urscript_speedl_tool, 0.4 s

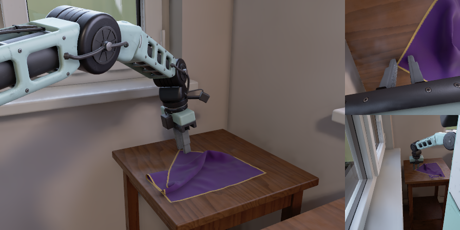R 31 381 885, 17 98 10, 48 0 -88, 24. Camera 398, 0 31 95, 100 0 0

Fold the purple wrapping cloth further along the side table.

speedl(in_tool([-0.002, 0.000, 0.007, -0.02, -0.01, 0.00]), a=5)
rq_move(223)
